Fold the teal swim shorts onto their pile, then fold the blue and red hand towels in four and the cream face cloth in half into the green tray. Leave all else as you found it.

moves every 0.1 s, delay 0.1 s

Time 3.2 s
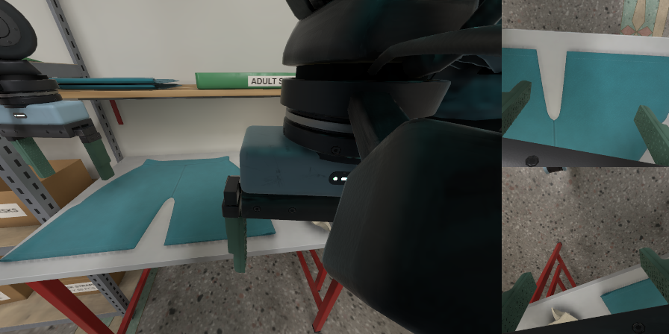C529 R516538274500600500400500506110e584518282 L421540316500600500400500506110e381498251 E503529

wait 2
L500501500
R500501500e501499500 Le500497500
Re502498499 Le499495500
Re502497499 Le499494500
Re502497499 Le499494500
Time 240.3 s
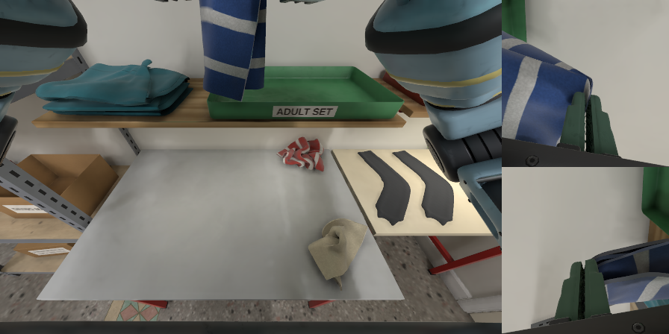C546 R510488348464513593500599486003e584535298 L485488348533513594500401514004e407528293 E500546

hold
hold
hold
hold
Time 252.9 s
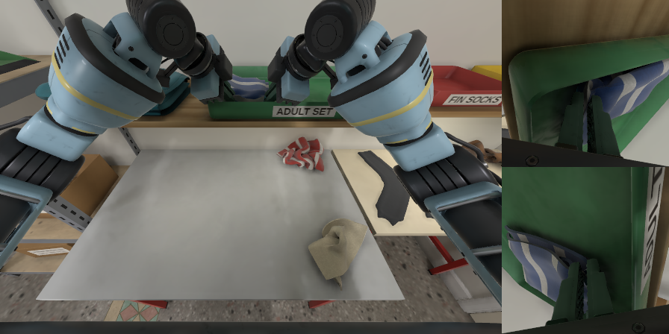C546 R514544358465574558499562421006e584554298 L490544358533574558500438579006e415546297 E500546

L500499500
hold
hold
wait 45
R500500500500500500506 L500500500500500500506
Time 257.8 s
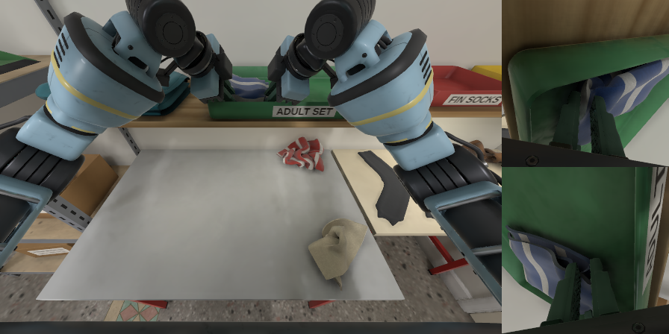C546 R514544358465574558499562421012e584554298 L490544358533574558500438579012e415546297 E500546

R500499500
hold
hold
hold
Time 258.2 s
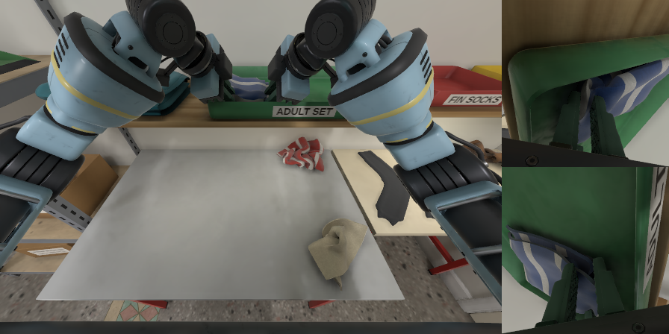C546 R514544358465574558499562421018e584553298 L490544358533574558500438579012e415546297 E500546

hold
hold
hold
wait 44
R501495497 L498494497
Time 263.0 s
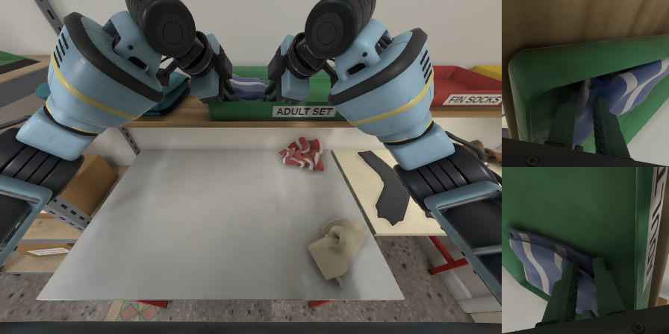C546 R514543358465574558499562421018e584553298 L490544358533574558500438579018e415546297 E500546

R503490493 L497489494e496491499
R505486491 L495486491
R507486491 L494486490
R509486490 L493486490
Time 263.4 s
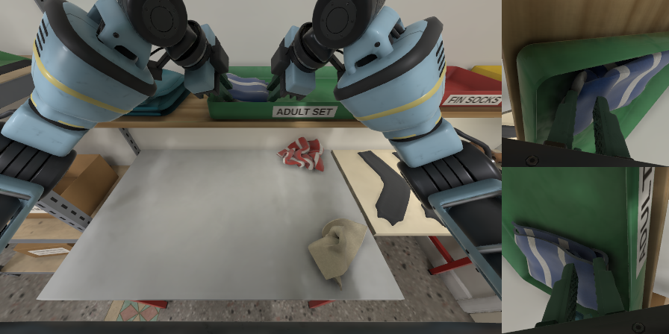C546 R516539355465573558499562421018e584552298 L488539355533574558500438579018e413543297 E500546

R509486490 L492486490
R510487490 L491486489
R510488490 L490487490
R510489492e512491497 L490489492
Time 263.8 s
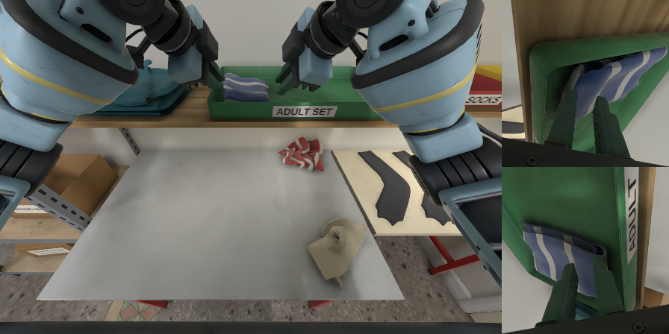C546 R520533351465573558499562421018e587549298 L485533351533574558500438579018e411540296 E500546

R509491494e515487496 L491492494
R505495496e511491497 L495495496
hold
hold
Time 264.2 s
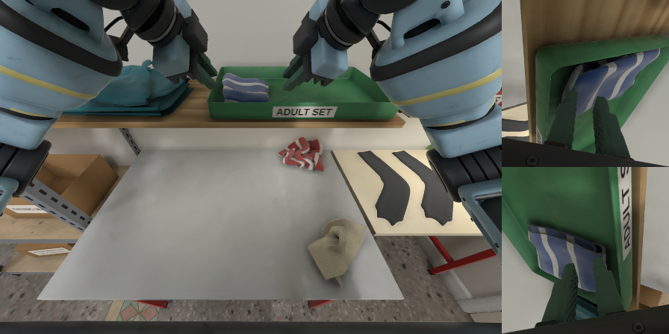C546 R523530349465573558499562421018e592545297 L482530349533574558500438579018e408539295 E500546

hold
B499499500
B498495500
B496490500
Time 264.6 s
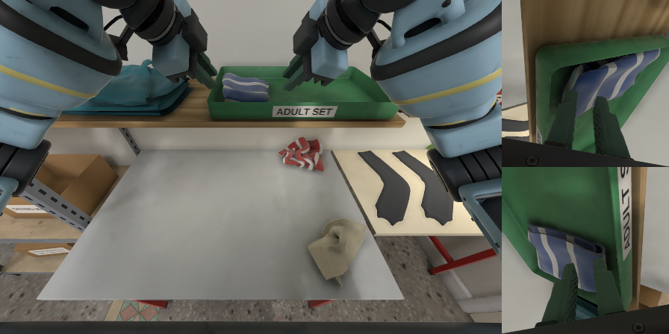C546 R523530349465574558499562421018e592545297 L482530349533574558500438579018e408539295 E500546

B494484499
B492479499
B490475499
B488472499
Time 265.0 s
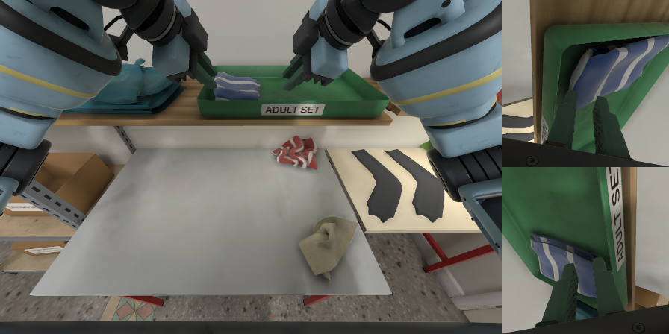C546 R523530349465574558499562421018e591545297 L482530349533574558500438579018e407539295 E500546

B487468499
B486466499
B486464499
B485464499
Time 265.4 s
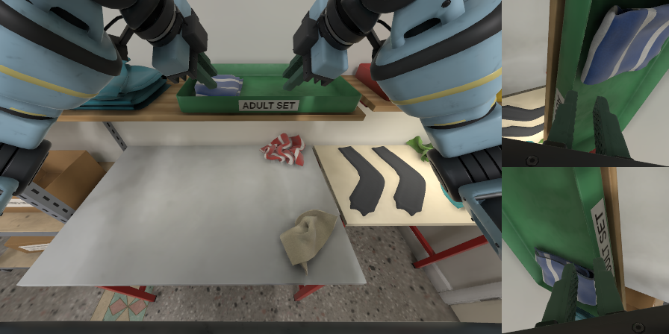C546 R523530349465574558499562421018e590545297 L482530349533574558500438579018e406539296 E500546

R500500500 B485464499
B486465499
B487467499
B488470499
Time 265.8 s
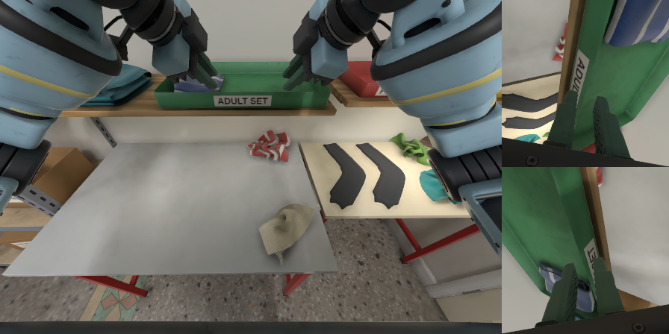C546 R523530349465574558499562421018e590545298 L482530349533574558500438579018e406539296 E500546

B489473499
B491477499
B493481499
B494486499
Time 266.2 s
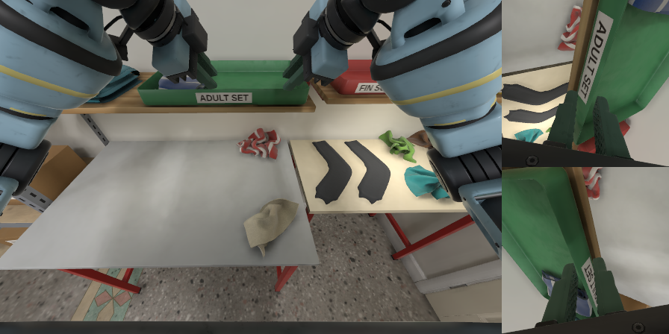C546 R523530349465573558499562421018e590545297 L481530349533574558500438579018e407539295 E500546

B496491500
hold
hold
L499501501
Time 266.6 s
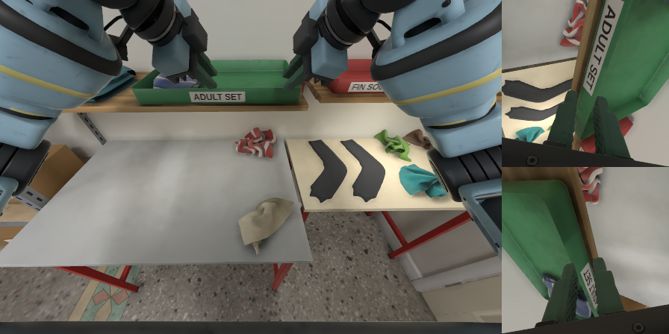C546 R523530349465573558499562421018e592545297 L481530349533574558500438579018e408539295 E500546

hold
hold
hold
R500506501e499506501 L500506501e502508502
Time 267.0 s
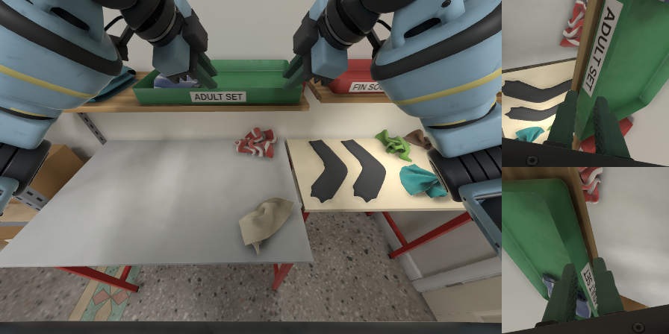C546 R523530349465574558499562421018e592545297 L482530349533574558500438579018e408539295 E500546

R500514501499500500500e498515503 L499514501499500500500e504518504
R500522501e498523504 L500522501e504527505
R500524501e499526504 L501524501e503529505
R500526500e500527503 L500526500e502530504
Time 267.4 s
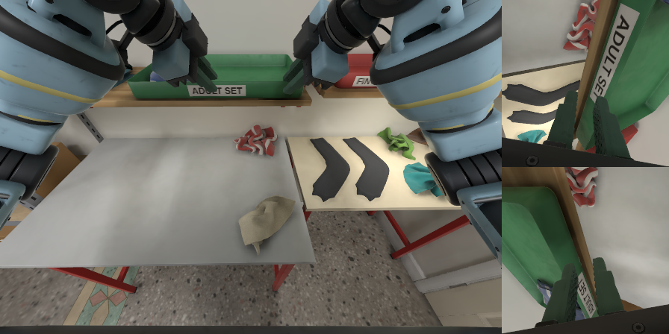C546 R523532347465574557499561421018e591545295 L482532347533575557500439579018e409540294 E500546

R499521499e499523503 L499521500e502525504
R500517500e499519503 L500517500e502521504
R500518500e499520503 L500518500e502522504
R500519500e499521503 L500519500e502522504
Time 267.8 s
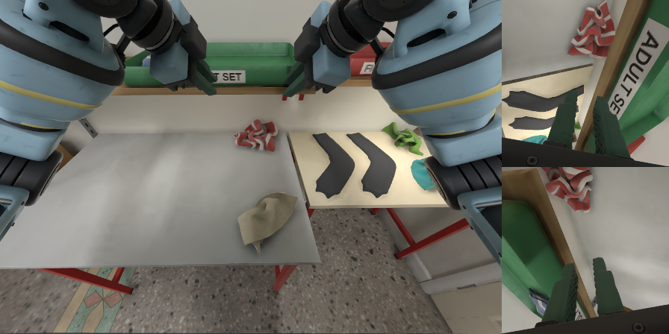C546 R523532344465574557499561421018e591546294 L482532344533575558500439579018e410542293 E500546

R499519500e500521503 L500519500e502522504
R500519499e500521503 L500519499e502523504
R500518499e500520503 L500518499e502522504
R500512500501500500500e498516504 L501513499e503518504
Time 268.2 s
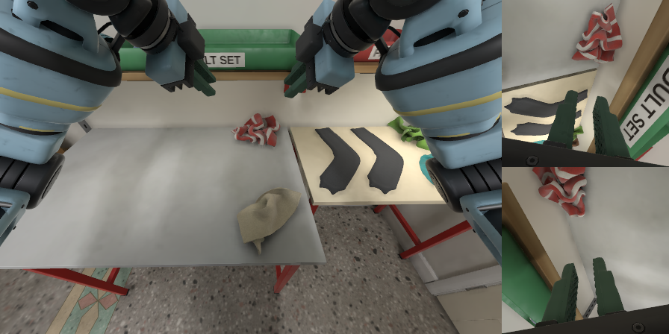C546 R523531342465574557499561421018e591546293 L481531342533575558500439579018e411543292 E500546

R500505499 L501505499501500500500e503510503
hold
hold
hold
